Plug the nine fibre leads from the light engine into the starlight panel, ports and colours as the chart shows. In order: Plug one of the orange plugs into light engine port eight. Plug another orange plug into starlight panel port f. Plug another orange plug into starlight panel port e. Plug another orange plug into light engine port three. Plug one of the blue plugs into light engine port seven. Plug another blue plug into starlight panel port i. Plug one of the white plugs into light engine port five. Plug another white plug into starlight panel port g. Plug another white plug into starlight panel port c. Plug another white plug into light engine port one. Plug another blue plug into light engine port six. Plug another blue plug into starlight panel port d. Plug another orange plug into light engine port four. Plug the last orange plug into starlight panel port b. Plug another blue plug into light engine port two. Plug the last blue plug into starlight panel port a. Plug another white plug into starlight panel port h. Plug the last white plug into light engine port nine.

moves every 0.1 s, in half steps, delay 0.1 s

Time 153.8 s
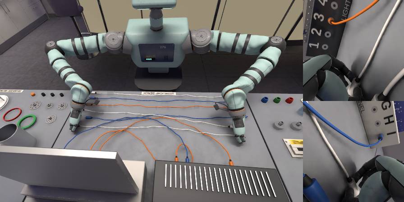C548 R394655352458591504490500401004t514527590i515550591m505536562e370592429 L589655330542591493515500599005t514474591i515450592m505464562e627589403

Rt501505497i501496497 L500496502t501494497i501505497
Rt500504499i500496499m500500497 L500496502500502500500t500496499i501504499m500500497
Rm500500497 Lm500500497
R500498502
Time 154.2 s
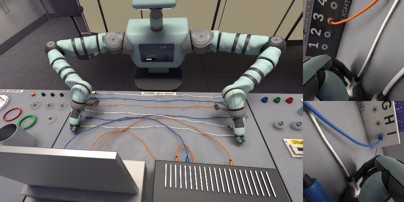C548 R394656352458591504490500401003t515528589i515550591m505536559e370592429 L589656330542591493516500599003t515473589i516451591m505464559e627589404

Rm500500497 L500498502m500500497
R500500502
hold
Rm500500498 Lm500500498
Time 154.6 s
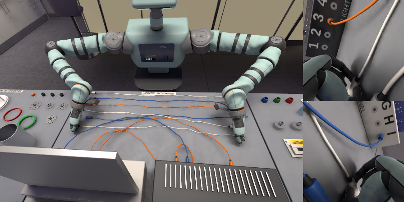C548 R394656352458591504490500401003t515528590i515550591m505536555e370592429 L589655330542591493516500599003t515473590i516451591m505464555e627589404

Rt501506498i501494498
R500498502t501507497i501493497m500501498 L500498504
R501486506t501508496i502492496 L501488508502500500500m500499499
R501476512502500500500t501509496i502491495 L502476516m500499499
R502470516504500500500t501506498i501494497 L502468524504500500500
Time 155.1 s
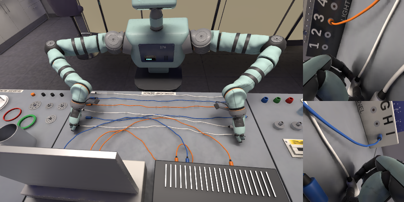C548 R394653353458591505490500401003t515528590i516549591m505537553e369590430 L589653332542591494516499599003t515473590i516451592m505463553e627587405

R502470522508498501500t500503499i500496498 L501468532508500499500
R503472528512498499500 L502470540512502499500
R505474532518498498500 L503474548518504498500i501505498
R506476536522496498500t501505498i501495497 L506478556524504498500t501495498i501506497
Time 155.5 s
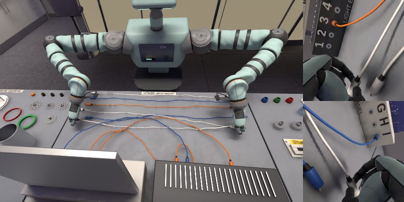C548 R395648359459590512491509401003t515527590i515549591m505537553e369586433 L589647341543590501518490598004t515473590i516451592m505463553e629582410

R506478538526494497500t501506497i501494497 L506478562526504497500t501494498i501507496
R506480540528494499500t501507497i501493496 L506478562528504495500t501493497i501508495
R506478538528496499500t501509496i502492496 L504480560530504495500t501492496i501509495
R506480536528496499500 L504482556528504497500t501491496
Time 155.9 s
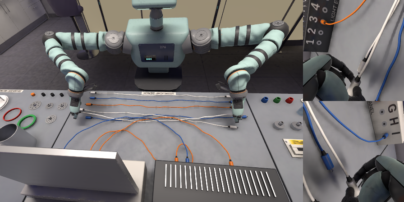C548 R396643368458586528496529404003t515528590i515549591m505537553e370582435 L590643354546587518521470593003t515473590i516452591m505463553e630577416

R505484534526496499500t501510496i502491495 L503484552526504497500
R505486532524496500500t501510496i501490495 L501486550524504496500t501490496i502510495
R505488530522496500500 L501488546522504496500
R507488525518498500500 L502488538520504496500
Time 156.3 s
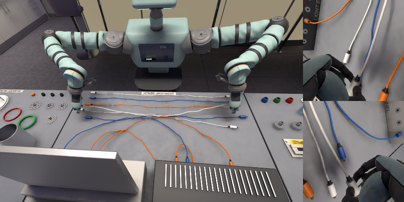C548 R397640375457580542499546411002t515528590i515549591m505537553e370581435 L590640366549582531523454586003t515473590i515452591m505463553e630575419

R504490522516498498500t501507498i502493497 L501490532516502496500
R501494514t500504499i501496498 L502494518510500499500
L501496506504500500500t500493498i501507496
Lt500496499i501505498
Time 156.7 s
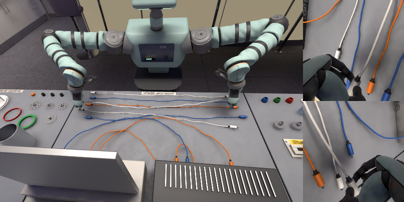C548 R398639378457577547500552415003t515528590i516549592m505537553e370580434 L591639370550579536523447582003t515473590i516452591m505463553e630575420

hold
hold
hold
hold
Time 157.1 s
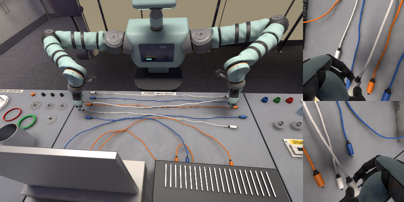C548 R398639378457577547500552415003t515528590i516549592m505537553e370580434 L591639370550578536523447582004t515473590i516452592m505463553e630575419

hold
hold
hold
R501482506500498500500 L501482506500502500500
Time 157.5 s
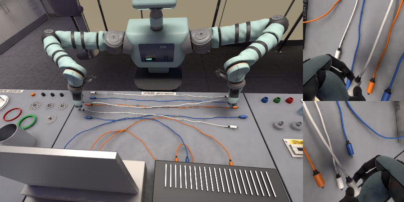C548 R398639378457577547500552415003t515528590i516549592m505537553e370580434 L591639370550578536523447582004t515473590i516452592m505463553e630575419

R501466508500496500500 L503468508498504502500
R501460510498494498500 L503460508498506502500
R501458508498492496500 L501460508498508502500
R503466506498492496500 L501466508498508504500
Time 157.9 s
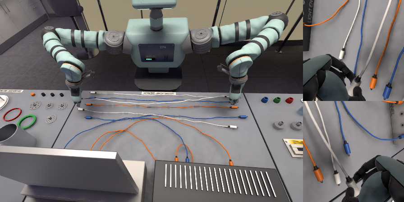C548 R398632380456578544505551414003t515528590i516549592m505537553e370577438 L591632371551580533528449581004t515473590i516452592m505463553e630572424

R502474504498492498500 L500474504498508504500
R502484500498490496500 L498484500498510504500
R502492498498486496500 L496494500498512504500
R504494496496484496500 L494496497496514504500
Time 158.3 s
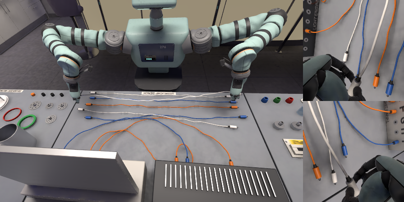C548 R398628379455580539513549414003t515528590i516549592m505537553e370575441 L590628371550582528536451579004t515473590i516452592m505463553e630571427

R505496493495484494500 L489496493497516506500
R507496489495482492500 L487496489497518508500
R509496485493480493500 L484496485495520509500
R510496481493478493500 L478496482495522509500
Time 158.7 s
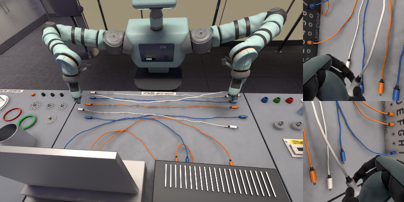C548 R400628376454584529528545415003t515528590i516549592m505537553e370575442 L587628368549585518549455575004t515473590i516452592m505463553e630571428

R512496477493476493500 L474494479495524509500
R513496473493474491500 L471496473495524509500
R515494468491474491500 L469498471493526511500
R515494466491472491500t501505498i501494497 L467496469493526511500
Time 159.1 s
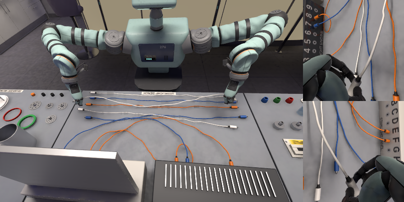C548 R403628369455588516547538420003t515528591i516549592m505537553e370576441 L581628361545589506566462565004t515473590i516452592m505463553e630572423

R515494466491472489500i501495497 L467496467493526511500t501494498i501506496
R514496462491472489500i501494497 L464496465493528513500t500495499i500505497
R514496460491472491500t501507497i501493496 L462496464493528513500t501494498i501506496
R514498462491472491500t501508496i501492496 L464496461493526511500t501493497i501507496
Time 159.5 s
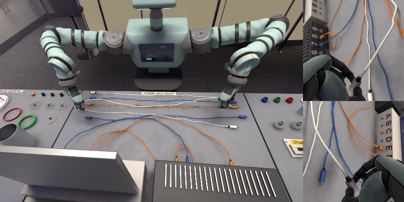C548 R406627360460592501566529431003t515528590i516549591m505537553e370578437 L573628352537593493581471551004t515473591i515452592m505463553e629575416

R514498462491472491500t501509496i501491496 L466496461493526511500t501491496i501508495
R512498463493474491500t501510495i502490495 L468498461493526511500t501490496i501509495
R512498463493476493500 L470498463493524509500t501490495i502510494
R512502463491476493500i502490494 L470502463495524509500t501489495e486514463
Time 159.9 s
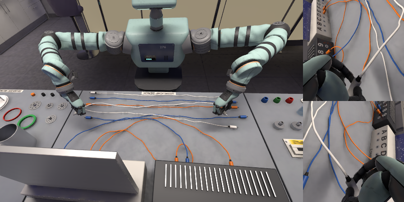C548 R410628350467594489580521444002t515528590i516549592m505537553e370582431 L565628343528594482591479535003t515473590i515452591m505463553e627578408

R512508463491476491500 L470506459495524511500
R510512463493476491500e507522465 L469510455493524511500
R510512461493476493500 L469514453493522509500
R512516459491476493500 L471518455493522509500
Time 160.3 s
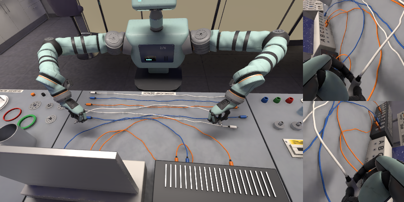C548 R412631341477595479591513460002t515528590i515549591m505537553e372588424 L558631332517595475597487519003t515473590i515452591m505463553e623583399

R510520457491478493500 L474520456495522509500
R508520459493480493500 L475520456495520509500
R508520461493480495500 L475522456495518509500
R508520461493482495500 L477520456495516507500
